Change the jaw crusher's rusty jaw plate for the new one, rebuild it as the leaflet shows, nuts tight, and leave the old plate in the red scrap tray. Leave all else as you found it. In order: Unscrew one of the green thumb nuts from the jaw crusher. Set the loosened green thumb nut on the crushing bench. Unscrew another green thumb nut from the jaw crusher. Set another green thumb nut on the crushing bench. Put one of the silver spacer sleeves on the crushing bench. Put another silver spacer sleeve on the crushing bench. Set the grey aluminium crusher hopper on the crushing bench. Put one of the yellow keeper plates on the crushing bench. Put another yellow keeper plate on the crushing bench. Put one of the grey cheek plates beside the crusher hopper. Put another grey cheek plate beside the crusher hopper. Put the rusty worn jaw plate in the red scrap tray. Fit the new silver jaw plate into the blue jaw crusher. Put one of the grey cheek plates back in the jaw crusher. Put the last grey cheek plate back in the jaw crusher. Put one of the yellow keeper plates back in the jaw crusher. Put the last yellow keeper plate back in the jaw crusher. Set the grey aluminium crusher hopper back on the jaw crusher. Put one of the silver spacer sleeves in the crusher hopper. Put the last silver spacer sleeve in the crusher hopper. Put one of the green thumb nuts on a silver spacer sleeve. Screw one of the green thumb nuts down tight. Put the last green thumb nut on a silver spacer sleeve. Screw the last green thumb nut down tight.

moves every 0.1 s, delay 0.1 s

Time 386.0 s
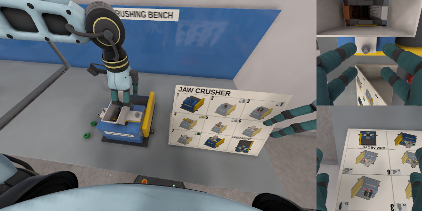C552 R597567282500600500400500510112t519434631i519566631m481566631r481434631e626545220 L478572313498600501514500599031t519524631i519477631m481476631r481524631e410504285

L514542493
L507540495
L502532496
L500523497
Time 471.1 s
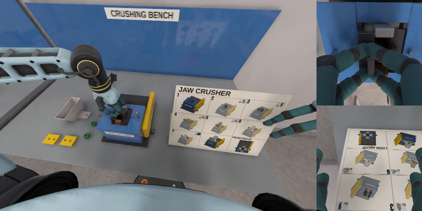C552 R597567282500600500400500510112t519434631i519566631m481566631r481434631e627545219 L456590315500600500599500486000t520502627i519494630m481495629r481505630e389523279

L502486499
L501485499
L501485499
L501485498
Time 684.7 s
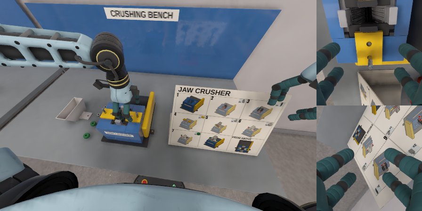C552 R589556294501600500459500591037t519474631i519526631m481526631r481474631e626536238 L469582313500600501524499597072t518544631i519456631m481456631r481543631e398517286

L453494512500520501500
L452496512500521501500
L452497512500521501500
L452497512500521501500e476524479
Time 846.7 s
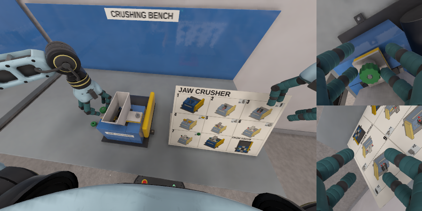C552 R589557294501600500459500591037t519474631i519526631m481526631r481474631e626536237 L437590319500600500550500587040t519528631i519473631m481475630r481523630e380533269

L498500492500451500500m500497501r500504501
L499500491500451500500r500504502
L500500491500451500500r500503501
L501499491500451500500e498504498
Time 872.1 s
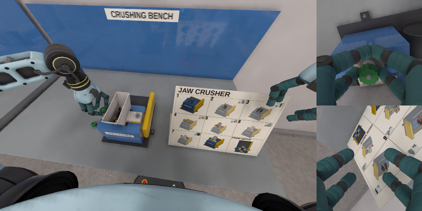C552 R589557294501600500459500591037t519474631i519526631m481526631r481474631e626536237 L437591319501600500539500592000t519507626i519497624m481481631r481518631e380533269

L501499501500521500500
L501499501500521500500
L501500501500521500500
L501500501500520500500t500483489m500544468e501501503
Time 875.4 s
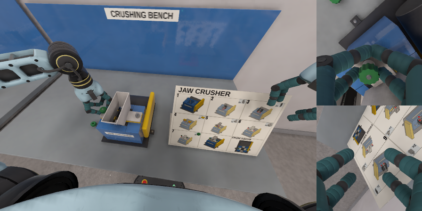C552 R589557294501600500459500591037t519474631i519526631m481526631r481474631e626536237 L438591321500600500575500566000t519507626i519497624m481481631r481518631e381532270

L495499494500469500500t500492496i500514491m500533481r500467481
L495499493500456500500t500509503i500492503m500509496r500491496
L495499492500451500500t500520505i500476507m500492500r500508500
L496499492500451500500t500519504i500475506m500490500r500510500e496505495
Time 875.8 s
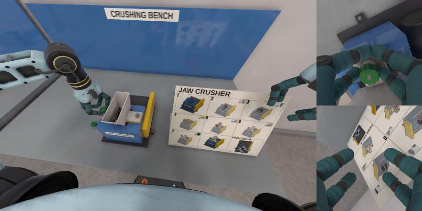C552 R589557294501600500459500591037t519474631i519526631m481526631r481474631e626536237 L437591319500600501542499591008t519515628i519491627m481480631r481521631e380532268

L498499491500451500500i500481504m500489500r500510500
L500500491500451500500t500505501m500494500r500506500
L501500491500451500500m500498501r500502500
L502500491500451500500m500501500r500499500
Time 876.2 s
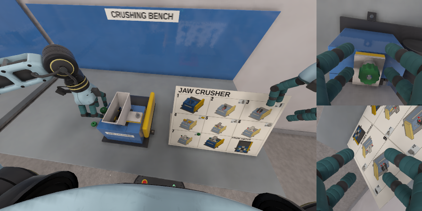C552 R589557294501600500459500591037t519474631i519526631m481526631r481474631e626536237 L437591317500600501487499599039t519528631i519473631m481471631r481529631e379534267

L502500491500453499500
L501500494499466499500m500501500
L501500496
hold
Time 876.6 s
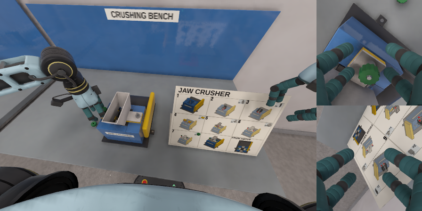C552 R589557294501600500459500591037t519474631i519526631m481526631r481474631e626536237 L438591315500600501447500585039t519528631i519473631m481472631r481528631e378535266

L500499499
hold
hold
Lt500488500i500511500m500512500r500488500
hold
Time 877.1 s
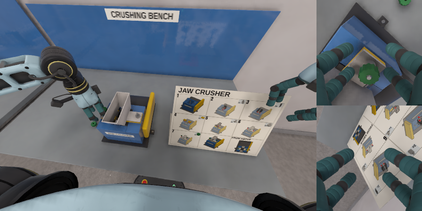C552 R589557294501600500459500591037t519474631i519526631m481526631r481474631e626536237 L438591315500600500446500584036t519526631i519474631m481474631r481526631e378534266

Lt500488500i500511500m500512500r500488500
Lt500497498i500505498m500506498r500494498
Lt500489494i500518492m500522490r500478490
Lt500480488i500531481m500537478r500463478
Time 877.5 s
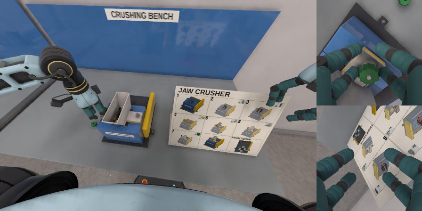C552 R589557294501600500459500591037t519474631i519526631m481526631r481474631e626536237 L438591315500600500446500584011t519514629i519487629m481480631r481520631e378534266

Lt500476485i500536474m500544469r500456469
Li500527479m500545467r500455467
hold
hold
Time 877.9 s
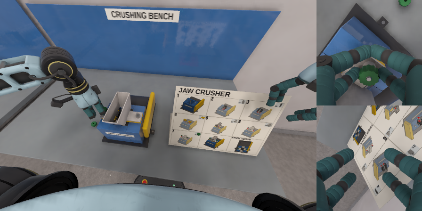C552 R589557295501600500459500591037t519474631i519526631m481526631r481474631e627536237 L438591314500600500446500584000t519506625i519497624m481481631r481519630e378535266

hold
L501499500501500500500
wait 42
L501499500500503500500
L501498501500510500500
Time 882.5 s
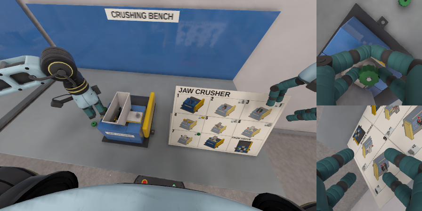C552 R589557295501600500459500591037t519474631i519526631m481526631r481474631e627536238 L438591315500600500446500584000t519506625i519497624m481481631r481519630e378535266

L500498502500516500500e500502502
L500498503501519500500
L500498503501520500500
L501498503501521500500
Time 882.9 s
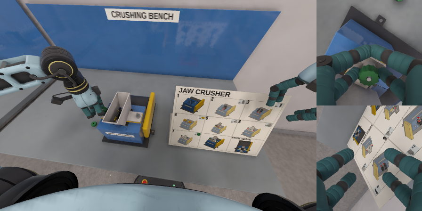C552 R589557295501600500459500591037t519474631i519526631m481526631r481474631e627536237 L437591315500600500463500593000t519506625i519497624m481481631r481519630e379535266

L501498503500521500500
L501498503500521500500
L501498503500521500500
L502497503501521500500
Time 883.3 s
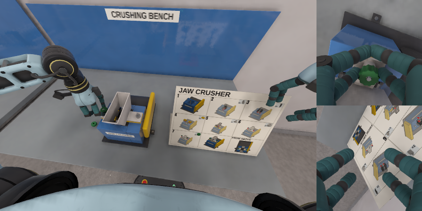C552 R589557294501600500459501591037t519474631i519526631m481526631r481474631e627536237 L437591316500600500486500599000t519506625i519497624m481481631r481519630e379535267

L502497502501521500500
L502497502501521499500
L502498502500521499500
L502498502500521499500
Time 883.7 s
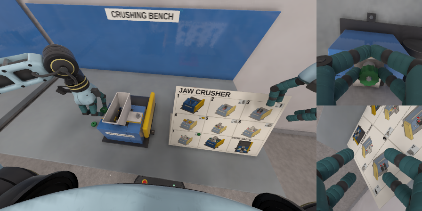C552 R589557294501600500459501591037t519474631i519526631m481526631r481474631e627536237 L437591317500600500510500600000t519506625i519497624m481482630r481519630e379534267

L503498502500521500500
L503498502500522500500
L503498502500522500500
L504498501501522499500
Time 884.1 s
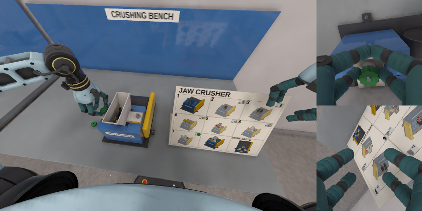C552 R589557294501600500459501591037t519474631i519526631m481526631r481474631e627537237 L437591319500600500533500594000t519506625i519497624m481482630r481519630e380533268

L504498500501519499500e501502503
L504498500500515500500
L503498499500511500500
L503498499500509500500
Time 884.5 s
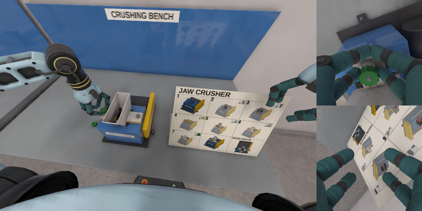C552 R589557294501600500459501591037t519474631i519526631m481526631r481474631e627537237 L437592320500600500550500587000t519506625i519497624m481482630r481519630e380533269

L502498499500508500500
L502498499500508500500
L502498499500510499500
L501498500500514499500
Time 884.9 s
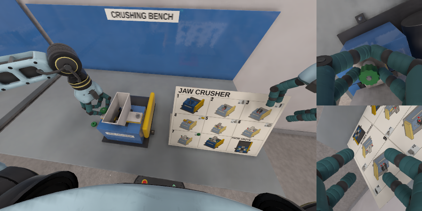C552 R589557294501600500459501591037t519474631i519526631m481526631r481474631e627537237 L438592320500600500557500582000t519506625i519497624m481482630r481519630e380533269

L502499501500518500500
L502499502500520500500
L502499501500518500500
hold
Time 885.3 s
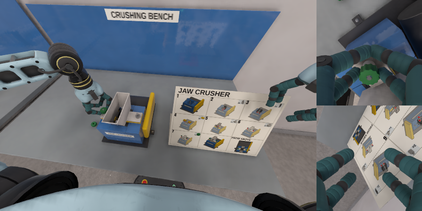C552 R589557294501600500459500591037t519474631i519526631m481526631r481474631e626537237 L438592321500600500572500569000t519506625i519497624m481482630r481519630e381532270

hold
hold
hold
L500499499
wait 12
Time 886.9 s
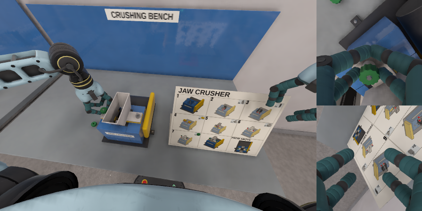C552 R589557294501600500459500591037t519474631i519526631m481526631r481474631e626537237 L438592321501600500575500566000t519506625i519497624m481482630r481519630e381532271

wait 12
L498499497500485500500
L497499495500469500500t500489493i500519487m500537476r500462476
L496499493500457500500t500504502i500499501m500516493r500483493e496506494
L497499492500453500500t500518505i500479506m500495500r500505500
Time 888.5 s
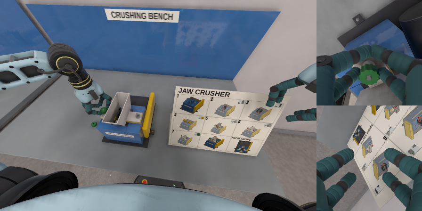C552 R589557294501600500459500591037t519474631i519526631m481526631r481474631e626537237 L438592320501600500554499584000t519508626i519497624m481481630r481519630e380533269

L498498491500451500500t500520506i500475507m500490501r500510501
L499498491500451500500t500516504m500490501r500510501
L500498491500451500500m500492500
L500499491500451500500m500497500r500503500
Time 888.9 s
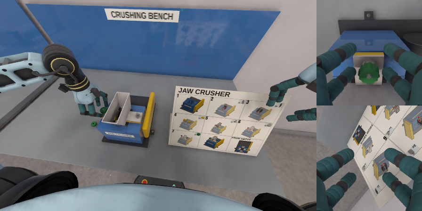C552 R589557294501600500459500591037t519474631i519526631m481526631r481474631e626536237 L437591317500600501501499600038t519527631i519474631m481472631r481528631e379534267

L501499491500451500500m500501500
L502499491500453500500m500501500r500499500e500502499
L502498493499466500500m500501500
L501499496
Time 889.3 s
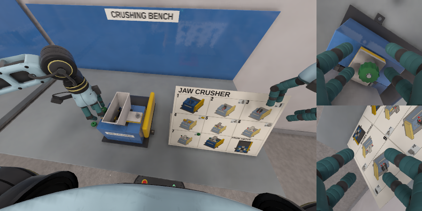C552 R589557294501600500459500591037t519474631i519526631m481526631r481474631e626536237 L438590315500600501451499587040t519528631i519472631m481472631r481528631e378535266

hold
hold
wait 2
Lt500487500i500512500m500512500r500488500
hold
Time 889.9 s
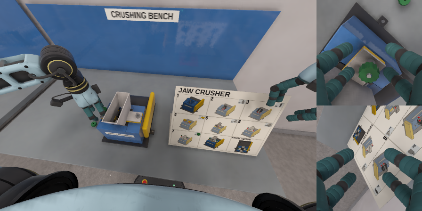C552 R589557294501600500459500591037t519474631i519526631m481526631r481474631e626536237 L438590315500600500446500584039t519527631i519472631m481472631r481528631e378534266

Lt500489500i500513500m500512500r500488500
Li500506500m500500499r500499500
Lt500497499i500504499m500506498r500493498
L500500499t500491496i500512494m500517494r500482493
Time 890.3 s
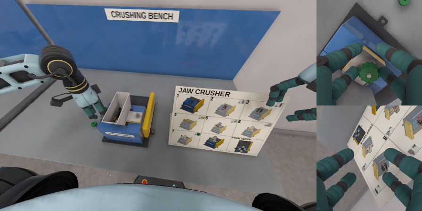C552 R589557294501600500459500591037t519474631i519526631m481526631r481474631e626536237 L438590315500600500446500584014t519515632i519485631m481478632r481521632e378534266

Lt500486493i500520489m500526489r500473488
Lt500485492i500521488m500529487r500470486
Lt500491495i500514492r500471486
Lr500471486
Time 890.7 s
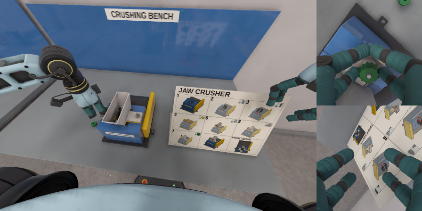C552 R589557294501600500459500591037t519474631i519526631m481526631r481474631e626536237 L438590315500600500446500584000t519506627i519495626m481480631r481519631e379534266

Lt500491496i500514493m500530486r500470485
Lt500491495i500514492m500530485r500469484
L500499500501503500500
L499500501501510500500m500530486r500470485
L499500501500515500500
L499500502500519500500
L500500502500520500500t500491496
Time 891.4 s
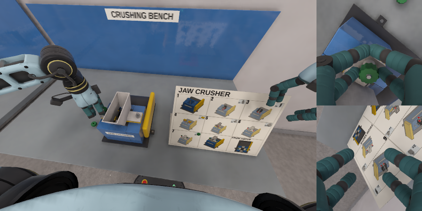C552 R589557295501600500459500591037t519474631i519526631m481526631r481474631e626536237 L437591315500600500455500589000t519506627i519495626m481480631r481519631e379535266

L500500502500521500500m500529486
L501500501500521500500
L500500501500520500500i500513493
L499500501500520500500t500492496m500527487r500471486
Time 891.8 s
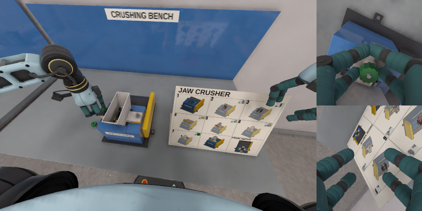C552 R589557294501600500459501591037t519474631i519526631m481526631r481474631e626536237 L437591316500600500477500597000t519506627i519495626m481481631r481519631e379534267

L499500502500520500500i500512494m500526488r500472487
L499500502501519500500t500493496r500473487
L500500501501515500500i500511494
L500500500500511500500m500525489
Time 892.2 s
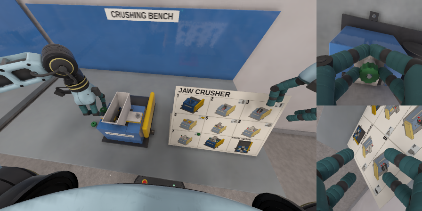C552 R589557294501600500459500591037t519474631i519526631m481526631r481474631e626536237 L437591317500600500498500600000t519506627i519495626m481481631r481519631e379534267

L500500500500508500500m500526488
L500500500500507500500t500492496i500513493r500472486
L500500500500507500500m500527487r500471486
L500500500500508500500
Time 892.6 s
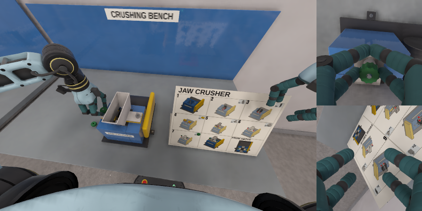C552 R589557294501600500459500591037t519474631i519526631m481526631r481474631e626536237 L437591317500600500507500600000t519506627i519495626m481481631r481519631e379533267

L500500500500508500500
L500500500500508500500e500503502
L500500500500508500500
L500500500500507500500
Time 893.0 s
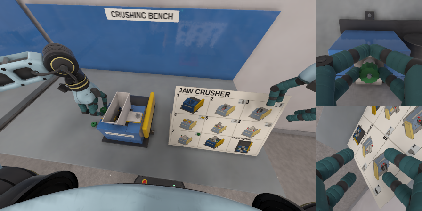C552 R589557294501600500459500591037t519474631i519526631m481526631r481474631e626536237 L437591318500600500515500599000t519506627i519495626m481481631r481519631e379534268

L500500500501507500500
L500500500501508500500
L500500500500508500500
L500500500500508500500
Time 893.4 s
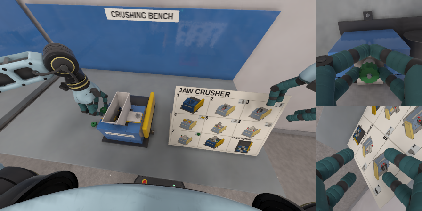C552 R589557294501600500459500591037t519474631i519526631m481526631r481474631e626536237 L437591318500600501523499597000t519506627i519495626m481481631r481519631e379534268

L500500500500508500500
L500500500500508500500
L500500500500508500500
L500501500500508500500
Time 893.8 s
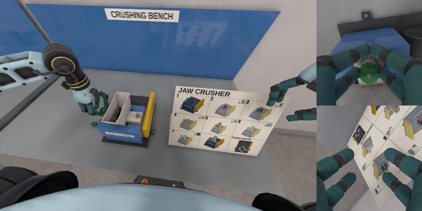C552 R589557294501600500459500591037t519474631i519526631m481526631r481474631e626536237 L437591319500600500530500595000t519506627i519495626m481481631r481519631e379533268

L500501500500508500500
L500500500500508500500
L500500500500507500500
L500500500500508500500
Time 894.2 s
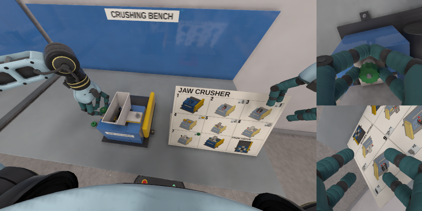C552 R589557294501600500459500591037t519474631i519526631m481526631r481474631e626536237 L437591319500600500538500593000t519506627i519495626m481481631r481519631e380533269

L499501500500508500500
L499501500501507500500
hold
hold
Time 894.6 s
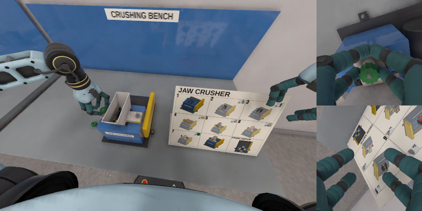C552 R589557294501600500459500591037t519474631i519526631m481526631r481474631e626536237 L437591319501600500544499590000t519506627i519495626m481481631r481519631e379533269

L499500499500500500500m500528487
hold
hold
hold
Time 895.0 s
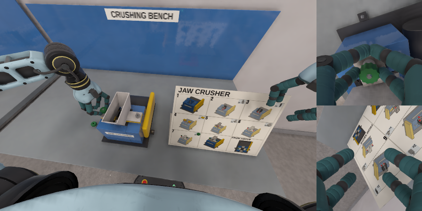C552 R589557294501600500459500591037t519474631i519526631m481526631r481474631e626536237 L437591319501600500543499590000t519506627i519495626m481481631r481519631e379533269

hold
Li500512493m500527487r500472486
L500500499500501500500t500501500i500502499m500516494r500483493
Lt500515503i500485503m500500499r500500498
Lt500522504i500476505m500490501r500510500
Lt500520503i500477504m500489500r500511500
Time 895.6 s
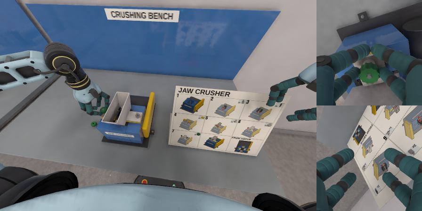C552 R589557294501600500459500591037t519474631i519526631m481526631r481474631e626536237 L437591319501600500544499590017t519518630i519485629m481478631r481522631e380533269

Lm500489500r500511500
Lm500495500r500505500
Lm500499500r500501500
Lm500501500
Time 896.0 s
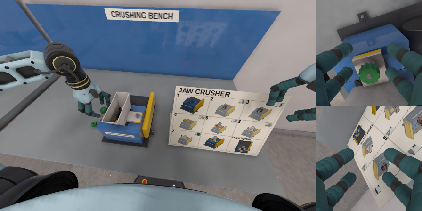C552 R589557294501600500459500591037t519474631i519526631m481526631r481474631e626536237 L437591319501600500544499590043t519530631i519471631m481470631r481530631e380533269

hold
Lr500499500
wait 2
L500495499
L500489500
L498481500500499500500
L494477500500498500500
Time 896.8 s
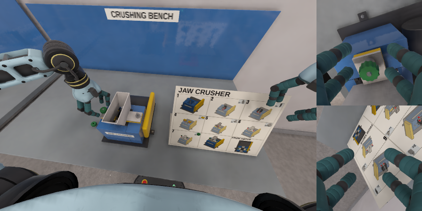C552 R589557294501600500459500591037t519474631i519526631m481526631r481474631e626536237 L437588319501600500544499590043t519530631i519471631m481470631r481530631e380532268

L484481501500494500500
L473488501500489500500
L464496501500485500500
L460501500500483501500
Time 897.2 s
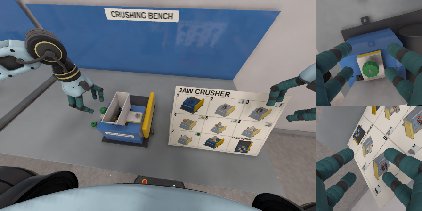C552 R589557294501600500459500591037t519474631i519526631m481526631r481474631e626536237 L430583320501600501534499594043t519530631i519471631m481470631r481530631e377536264

L462508501499483501500
L466515501499484501500
L472523501500488501500
L479529501
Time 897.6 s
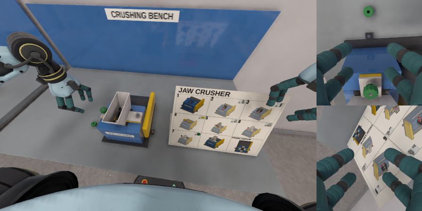C552 R589557294501600500459500591037t519474631i519526631m481526631r481474631e626536237 L418587321501600500517500599043t519530631i519471631m481470631r481530631e375544259

L486534499
L492536498
L495538498500500501500
L497538499
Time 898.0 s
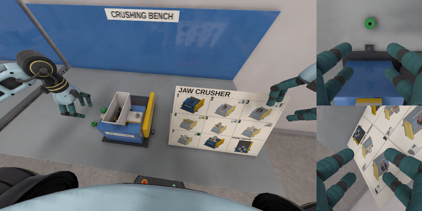C552 R589557294501600500459500591037t519474631i519526631m481526631r481474631e626536237 L415599321500600500515500599043t519530631i519471631m481470631r481530631e374550256

L498538499
L498537499
L499538498
L499538499
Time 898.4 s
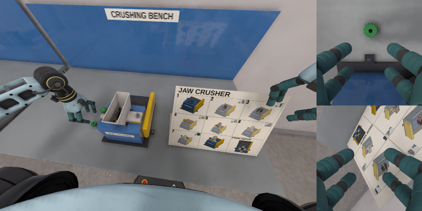C552 R589557294501600500459500591037t519474631i519526631m481526631r481474631e626536237 L414612321500600500515500599043t519530631i519471631m481470631r481530631e374551256

L500536499
L500532500
L501525500
L500517500
